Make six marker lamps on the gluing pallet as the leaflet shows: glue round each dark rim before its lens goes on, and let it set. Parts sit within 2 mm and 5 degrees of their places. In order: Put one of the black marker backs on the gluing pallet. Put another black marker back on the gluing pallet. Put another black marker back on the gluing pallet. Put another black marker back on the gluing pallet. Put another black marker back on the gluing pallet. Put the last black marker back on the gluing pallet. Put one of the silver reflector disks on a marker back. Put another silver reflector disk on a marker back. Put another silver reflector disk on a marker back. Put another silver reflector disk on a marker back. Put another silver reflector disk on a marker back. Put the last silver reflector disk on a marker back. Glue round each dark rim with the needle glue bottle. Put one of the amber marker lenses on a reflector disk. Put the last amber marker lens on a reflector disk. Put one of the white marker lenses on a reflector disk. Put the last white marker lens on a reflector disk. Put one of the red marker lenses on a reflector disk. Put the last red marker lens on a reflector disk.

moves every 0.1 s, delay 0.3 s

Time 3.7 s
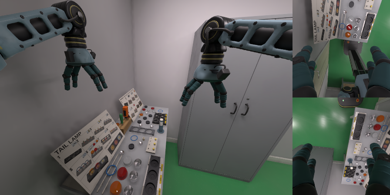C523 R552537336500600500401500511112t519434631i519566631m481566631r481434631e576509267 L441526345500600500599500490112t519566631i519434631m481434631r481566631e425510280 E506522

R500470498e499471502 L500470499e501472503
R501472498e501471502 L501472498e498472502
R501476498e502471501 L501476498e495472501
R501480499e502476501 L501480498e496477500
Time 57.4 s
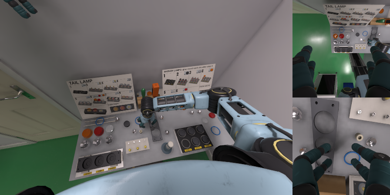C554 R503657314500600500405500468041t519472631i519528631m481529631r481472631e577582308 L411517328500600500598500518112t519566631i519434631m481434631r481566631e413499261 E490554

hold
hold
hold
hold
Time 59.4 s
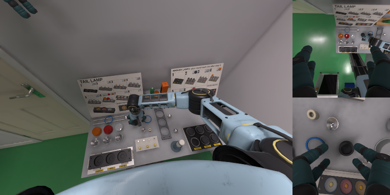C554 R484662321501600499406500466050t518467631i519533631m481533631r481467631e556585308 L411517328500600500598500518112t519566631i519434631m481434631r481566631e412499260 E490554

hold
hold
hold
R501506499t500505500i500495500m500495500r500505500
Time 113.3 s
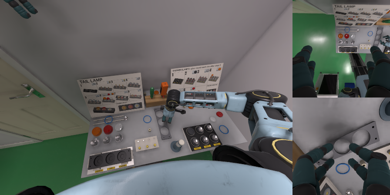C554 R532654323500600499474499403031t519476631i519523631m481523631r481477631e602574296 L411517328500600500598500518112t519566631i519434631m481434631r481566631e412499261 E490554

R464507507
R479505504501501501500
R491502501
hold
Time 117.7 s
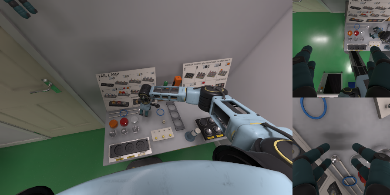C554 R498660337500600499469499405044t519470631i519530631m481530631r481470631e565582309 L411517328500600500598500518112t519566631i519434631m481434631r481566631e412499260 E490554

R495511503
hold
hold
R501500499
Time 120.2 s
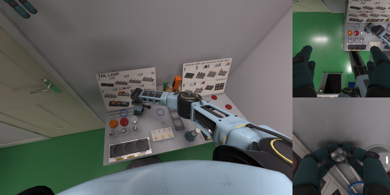C554 R487675344501600500467501405008t519486631i519510630m481524631r481480631e545588305 L411517328500600500598500518112t519566631i519434631m481434631r481566631e412499261 E490554

hold
R498499498
R499496498
R502486497
R509475496500498501500
R525468493500497501500
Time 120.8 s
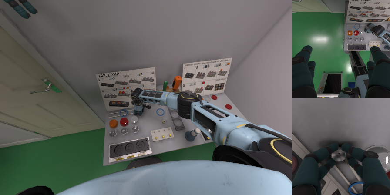C554 R487675344500600500467500406005t519487631i519509630m481523631r481480631e545588305 L411517328500600500598500518112t519566631i519434631m481434631r481566631e412499261 E490554

R545467489500495500500t500503499i500498499m500496499r500504499
R561472487499494500500
R570478485499494500500
R574484484499494500500t500499501i500502502m500498501r500502501
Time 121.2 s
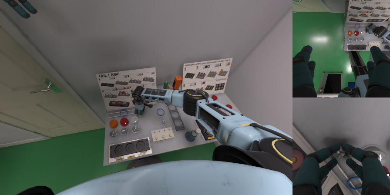C554 R491668343500600501469501405002t518491630i519508630m481518630r481484630e552586307 L411517328500600500598500518112t519566631i519434631m481434631r481566631e413499260 E490554

R575488484499494500500m500498501
R575490483499494499500m500498501r500502501
R575492483499494499500m500496501r500503501
R575493483499495499500m500496500r500503500
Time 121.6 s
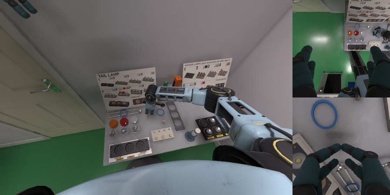C554 R511662339499600501475501403000t519492630i519508630m481515630r481486630e574582308 L411517328500600500598500518112t519566631i519434631m481434631r481566631e412499260 E490554

R561495486499496500500i500499500m500499500r500501500
R539497490i500500499m500497500r500502500
R519499495i500500499r500501500
Ri500501500
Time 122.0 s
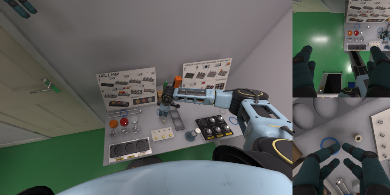C554 R533660334500600501481501402003t519491631i519510631m481512631r481489631e594577301 L411517328500600500598500518112t519566631i519434631m481434631r481566631e412499260 E490554

hold
R500499499500500499500i500500501
hold
hold
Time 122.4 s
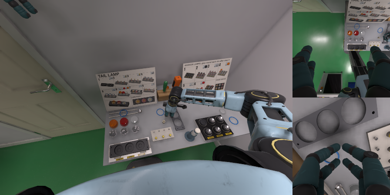C554 R540659333499600500482500402003t519491631i519510631m481510631r481490631e601575296 L411517328500600500598500518112t519566631i519434631m481434631r481566631e412499261 E490554

hold
R489497502500506500500t500489500i500511500m500511500r500489500
R475494505500513500500t500487500i500513500m500513500r500487500
R457494510500520500500t500488500
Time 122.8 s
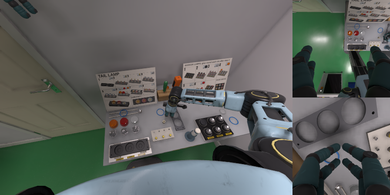C554 R540659333500600500482500402003t519491631i519510631m481510631r481490631e601575296 L411517328500600500598500518112t519566631i519434631m481434631r481566631e412499261 E490554

R443495513500524500500
R433497515500526500500
R428499516501527500500
R426502516501527500500
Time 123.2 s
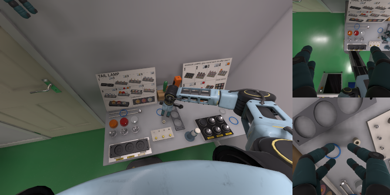C554 R533658335500600500470500405026t519479631i519521632m481521631r481479631e597576299 L411517328500600500598500518112t519566631i519434631m481434631r481566631e412499261 E490554

R427505516501527500500
R428511516501527501500
R433517515501526501500
R447522511501522501500
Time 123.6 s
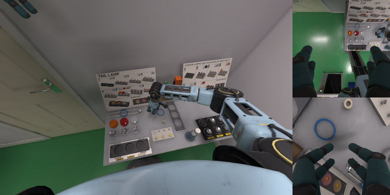C554 R511658340501600499444500417029t519477631i519522632m481522631r481477631e580581306 L411517328500600500598500518112t519566631i519434631m481434631r481566631e412499260 E490554

R464525507501517500500
R481519503502511500500
R492512501
hold
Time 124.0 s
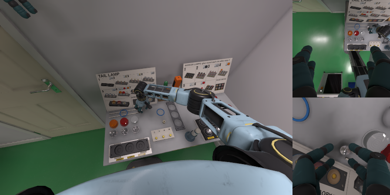C554 R492664345500600499424499435029t519477631i519523632m481523631r481477631e557586308 L411517328500600500598500518112t519566631i519434631m481434631r481566631e412499260 E490554

hold
hold
hold
R501506499t500505500i500494500m500495500r500505500
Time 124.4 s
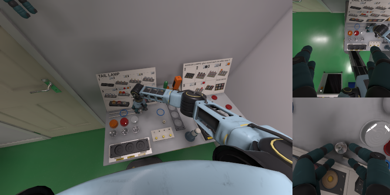C554 R488668345500600500420500440029t519477631i519523632m481523631r481477631e549587306 L411517328500600500598500518112t519566631i519434631m481434631r481566631e412499260 E490554

R501512499500500501500
R501518498i500494500m500495500
R501519498t500505500i500494500m500495500r500505500
R501516499500500500500t500505500i500494500m500495500r500505500
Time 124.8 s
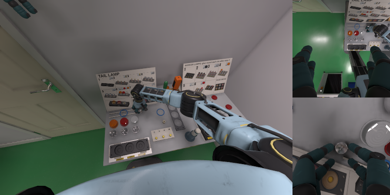C554 R488668346500600500420501440025t519479631i519521632m481521631r481479631e549587306 L411517328500600500598500518112t519566631i519434631m481434631r481566631e412499260 E490554

R501512499t500505500i500494500m500495500r500505500
Rt500505500i500495500m500495500r500505500
Rt500501500i500498499m500499500r500501500
Rt500502499i500495498m500496498r500504498
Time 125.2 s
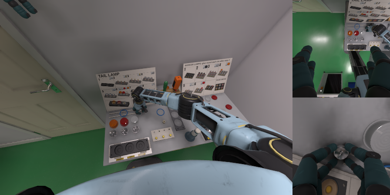C554 R488674345500600500420500440012t519485631i519514632m481515631r481485631e547589305 L411517328500600500598500518112t519566631i519434631m481434631r481566631e412499260 E490554

Rm500496498r500504498
Rt500504499i500493498m500494498r500506498
Rm500495499
hold
Rm500496499
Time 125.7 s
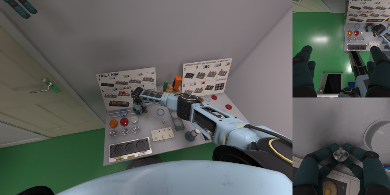C554 R488675346500600500420500440007t519488631i519511631m481512631r481487630e546590304 L411517328500600500598500518112t519566631i519434631m481434631r481566631e412499261 E490554

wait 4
R502499499
R503496499
R506486499
R512475497500501500500
R527468493500503500500
R545468489500504500500
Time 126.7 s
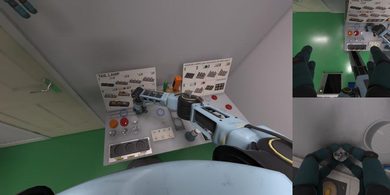C554 R488675345500600500420500440006t519489631i519510631m481512631r481487631e546590304 L411517328500600500598500518112t519566631i519434631m481434631r481566631e412499260 E490554

R560473486500505500500
R569478484499505500500
R573484483499505500500
R574488483499505500500e569485485
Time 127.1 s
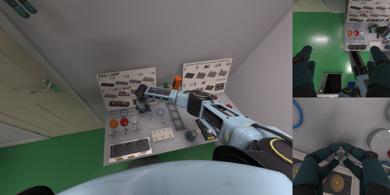C554 R496666344500600501418500442006t519489631i519510631m481512631r481487631e557588307 L411517328500600500598500518112t519566631i519434631m481434631r481566631e412499260 E490554

R574491482499505500500
R574493482499504500500
R574495482499504499500
R574496482499504499500
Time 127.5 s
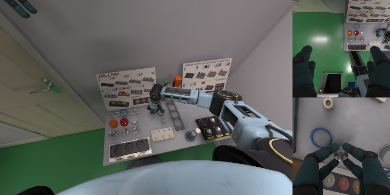C554 R517661339499600501415500447005t519489631i519510631m481512631r481487631e580585304 L411517328500600500598500518112t519566631i519434631m481434631r481566631e412499260 E490554

R575497482499505499500
R574497482499505500500
R574498483499505500500
R574498483499504500500
